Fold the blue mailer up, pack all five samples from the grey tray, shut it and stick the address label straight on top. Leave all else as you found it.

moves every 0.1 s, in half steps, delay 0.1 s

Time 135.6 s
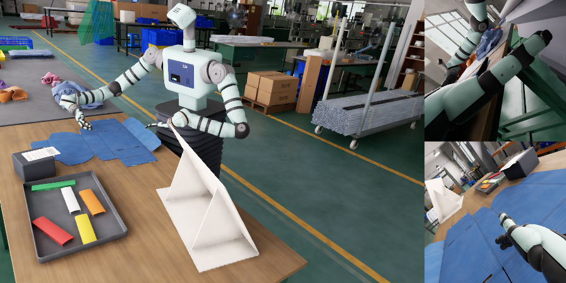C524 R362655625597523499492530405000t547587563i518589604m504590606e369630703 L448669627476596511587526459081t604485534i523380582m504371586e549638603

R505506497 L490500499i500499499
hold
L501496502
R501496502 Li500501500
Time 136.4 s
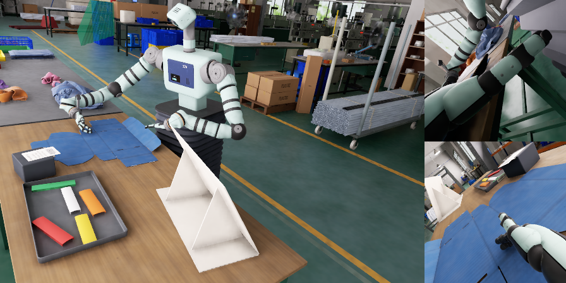C524 R363658624597522500493530405000t547587563i518589604m504590606e370630700 L445670627476597511588526459081t604484534i523380581m504371586e546639602

R502504503
hold
R503498501m498499499
Rm497498499
R503498501m496498499
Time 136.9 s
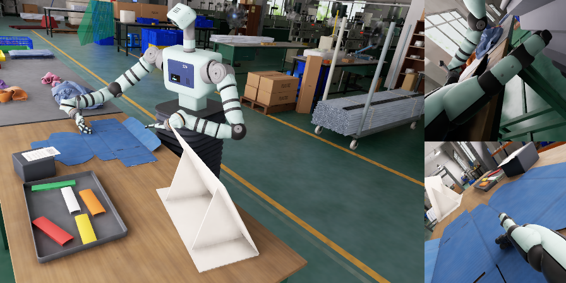C524 R363659624597522500493530405000t547587563i518589604m505590605e370630700 L445670627476597511588526459081t604484534i523380581m504371586e546639602

Rm495499500 L500496500
R501500502 L495490498
R501504502m496499501 L491482496
Rm496499502 L490472494499500498500
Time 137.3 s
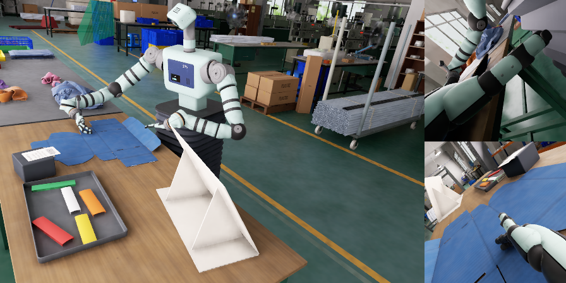C524 R363659624597522500493529405000t547587563i518589604m503589605e370630699 L444669626476597511588526459081t604484534i523380581m504372586e545639602

Rm496498502 L491464496499498498500
Rm495499501 L491460496499498498500m500499499e481496486
Rm495502500 L492460498499498498500
Rm495504499 L491460496499498498500m500499499
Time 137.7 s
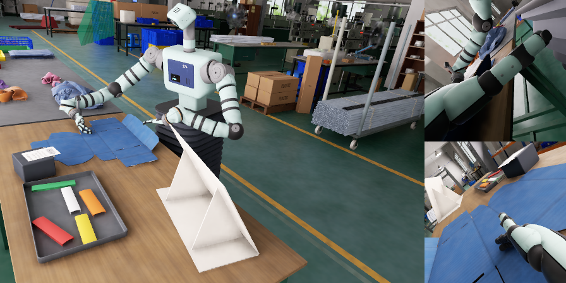C524 R362659624597522499493529404000t547587563i518589604m504587606e370630699 L442662625478597510588525460081t604484534i523380581m504372586e542638599

Rm495506498 L490460494499498498500m500499500
L490460494m499500500
Rm495506498 L490460494500498500500m499499500
Rm495507498 L486462492499498498500m498499498
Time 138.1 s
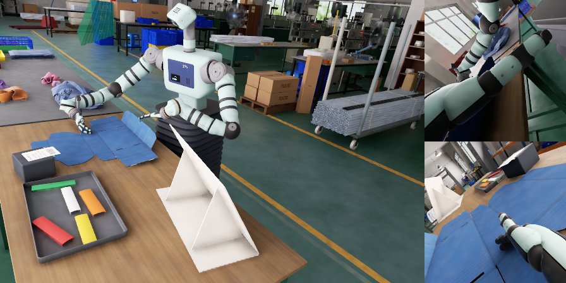C524 R363659624597522499493528404000t547587563i518589604m504589605e370631699 L440654624479597509589523461081t604484534i523380581m504372587e537635594

L485466490499498498500m498498497
Rm495508498 L485468490501498497500m500499499
Rm495507498 L484466488501496497500m501500500
L482466489
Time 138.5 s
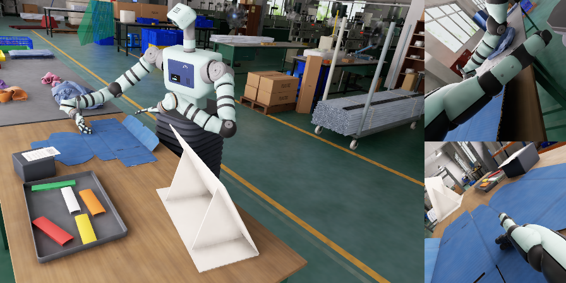C524 R363659624597522499493529404000t547587563i518589604m504589605e370631699 L436647622480598508590521462081t604484534i523380581m503371585e531631588

Rm495506499 L482468489499498498500e471486484
Rm495505499 L481468487499498498500
Rm495504500 L481470486499498498500
L481470486499498498500
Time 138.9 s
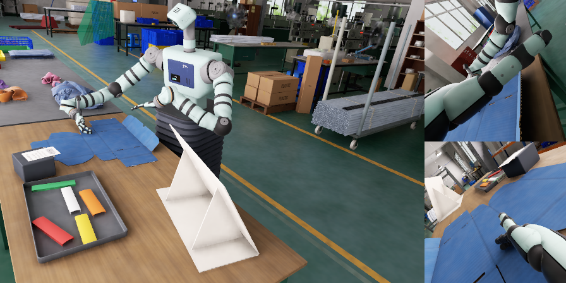C524 R363659624597522499493529404000t547587563i518589604m504589605e370631699 L432640619482598508591520464081t604484534i523380581m504371586e525628584

Rm495503500 L480470488499498498500
Rm495504500 L477472488499498498500
Rm495505499 L476474486499498498500
L481480487
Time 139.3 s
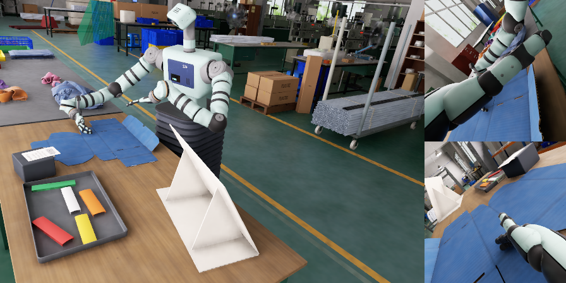C524 R362659624597522499493529404000t547587563i518589604m504588605e370631699 L427634616484598507592518465081t604484534i523380581m504371585e518622580

Rm495507499 L489484492498498501500
Rm495507498
Rm495508498
Rm495509498 L500498500500500500500
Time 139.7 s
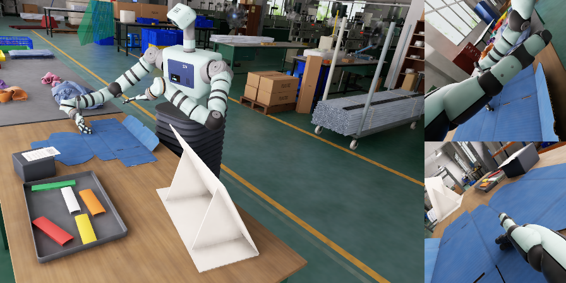C524 R362659624597522499493529404000t547587563i518589604m504589605e370631699 L424631614484598506593517466081t604484534i523380581m504371585e515620579

Rm495508498
R503502501 L501498502t497506513i498513512m500518514
L500500504499494498500t483516538i495547525m500548520
L498502508501488497500t461519555i495547522m500548517
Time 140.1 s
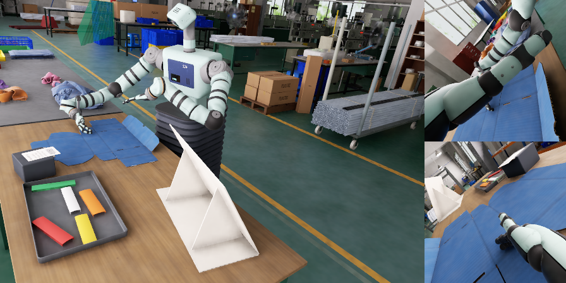C524 R363659624597522499493529404000t547587563i518589604m504589605e370631699 L424631614484599506593517466081t603485536i522382583m504374588e515620579

L498504513501486497500t438513555i497531512
L497504515500482496500t423500537i499512502m500513500
L495506516501480493500i500505500m500510500
L494508517501480493500m500505500
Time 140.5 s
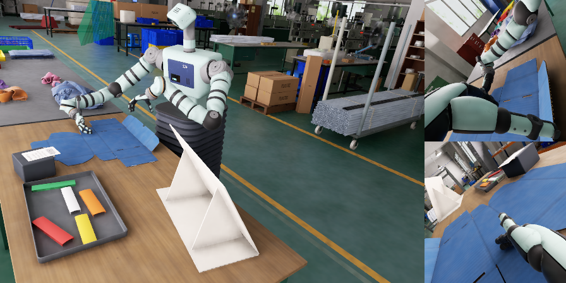C524 R363659624597522499493529404000t547587563i518589604m504589605e370631699 L423632616486599504596514477069t546505600i518425605m504421605e512620579

Rm495507498 L494508517500480496500t489493500i500503500m500505500e476510511
Rm495507499 L494506515500480496500t497497500m500501500e477510513
Rm495506499 L495506516502482495500t500493501i500508500m500505500
L495506516502482495500t500501499i500500501m500502500
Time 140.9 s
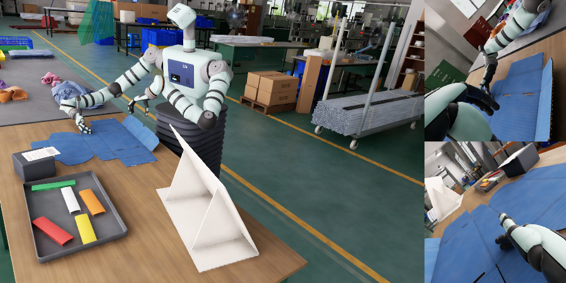C524 R363659624597522499493529404000t547587563i518589604m504589605e370630699 L422635620490599503599510493056t513496605i518429605m504427605e507622581

L495508516499480494500t500499499i500499500
L495506516499480494500
L494506515500480496500t500496500i500502500m500501500
L494508515500480496500t500498500i500499500m500499500
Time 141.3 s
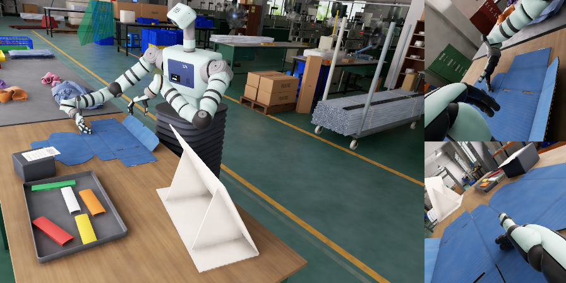C524 R363659624597522499493529404000t547587563i518589604m504589605e370630699 L421637624495600502600505508053t513495604i518430605m504430605e501622583

Rm495507499 L495506516501480493500
L497506515501480493500m500499500
L495508516500482496500
Rm495507498 L495506516500482496500
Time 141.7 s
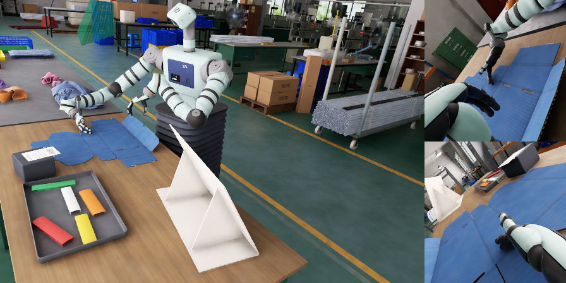C524 R362659624597522499493529404000t547587563i518589604m505589605e370630699 L419639627499600502597500523051t513493604i518429605m504429605e494622586

L494506515500480496500
L494508515500480496500
L495510516502480495500
Rm495508498 L497512515502482495500
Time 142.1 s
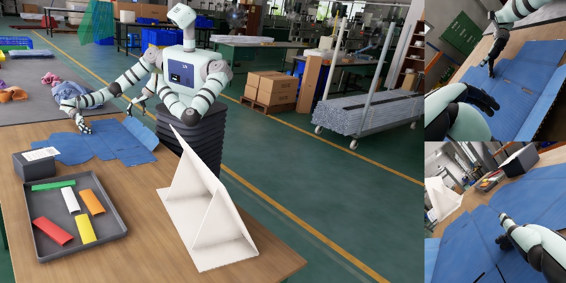C524 R363659624597522499493529404000t547587563i518589604m505589605e370630699 L418641631502600502593497537051t513493604i518429605m504429605e488623589

L499518514500486496500
L501522511499488498500
L504518507500492500500
Rm495507498 L503512505500496500500
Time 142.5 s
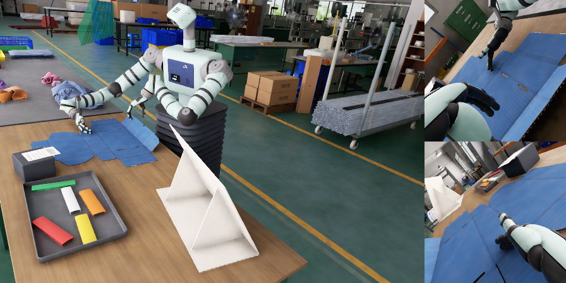C524 R363659624597522499493529404000t547587563i518589604m505590605e371630699 L417645634505600502587494549051t513493604i518429605m504429605e485624593

hold
Rm495506499
hold
Rm495505499
Rm495505499
L503504501500498500500
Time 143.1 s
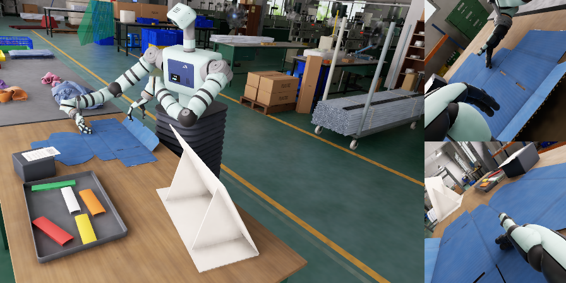C524 R363659624597522499493529404000t547587563i518589604m505589605e370630699 L417647634505600503586494550051t513493604i518429605m504429605e485625594

L503510501500496500500
L503516501499494503500
L501518502499492503500
Rm495504500 L502520503498492501500
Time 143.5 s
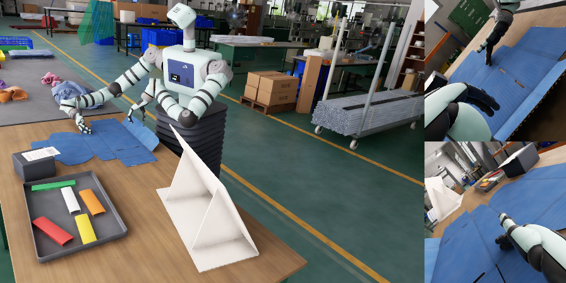C524 R363659624597522499493529404000t547587563i518589604m505589605e371630699 L417650635504600502585495553051t513493604i518429605m504429605e485627595

L502520503498494501500
L500518500499496503500
Rm495505499 L495516496499496503500
L491512491497498504500
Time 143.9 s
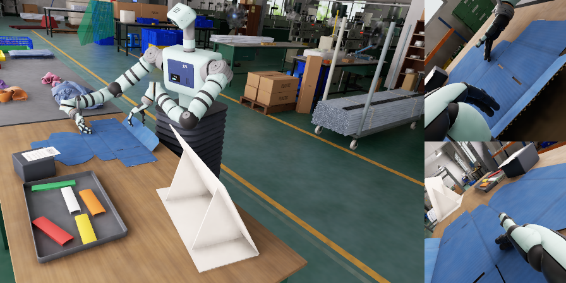C524 R362659624597522499493529404000t547587563i518589604m505589606e370630699 L416655635503600502582496557051t513493604i518429605m504429605e486629596

Rm495506498 L485506490497500504500
Rm495507498 L488502491499500503500
L492500493499500503500
Rm495507498
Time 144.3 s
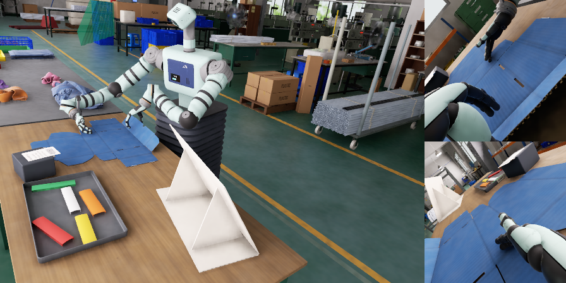C524 R363659624597522499493529404000t547587563i518589604m505589605e371630699 L413657633501600500582499557052t513493604i518429605m504429605e486628596

hold
Lt500498500
hold
Rm495506499 Li500503500m500503500
Rm495505499 L499498498t500499500i500505500m500505500
L495498496
Rm495504500 L494498494i500505500m500505500
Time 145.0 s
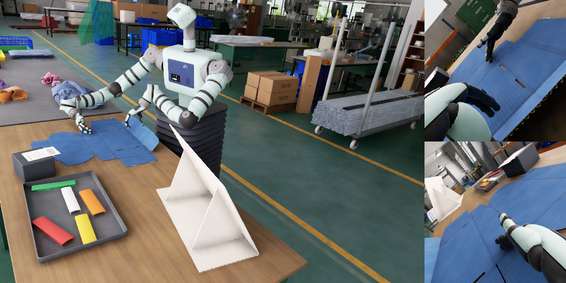C524 R363659624597522499493529404000t547587563i518589604m505590605e371630699 L413657633501600500582499557050t513494604i518431605m504431605e486628596

Rm495503500 L494498494i500505500m500505500
L493500492i500505500m500505500
L493500492i500505500m500505500
Rm495504500 L494498494i500506500m500505500
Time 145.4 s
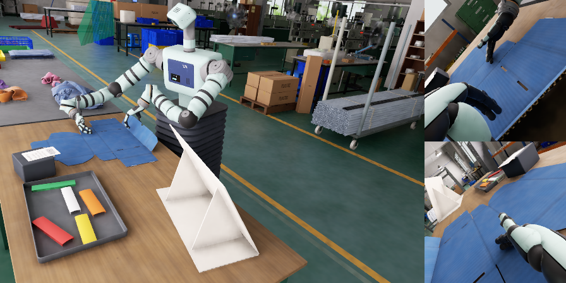C524 R362659624597522499493529404000t547587563i518589604m505589605e370630699 L411657631501600500582499557045t513494604i518437606m504437605e485627596

Rm495505499 L494498494i500506500m500505500
L494498494i500506500m500505500
Rm495506498 L495498496i500506500m500505500
Li500506500m500505500
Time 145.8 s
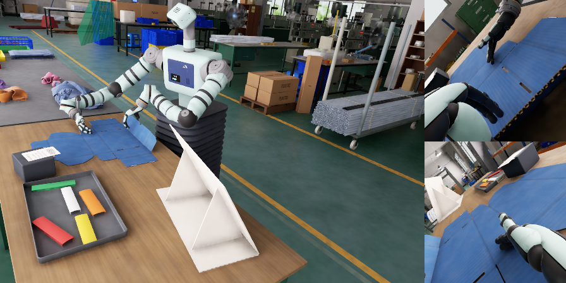C524 R362659624597522499493529404000t547587563i518589604m505589606e370630699 L410657630501600500582499557038t513494604i518444606m504443605e485627595

Rm495507498 Li500506500m500505500
Li500506500m500505500
Li500506500m500505500
Li500506500m500505500
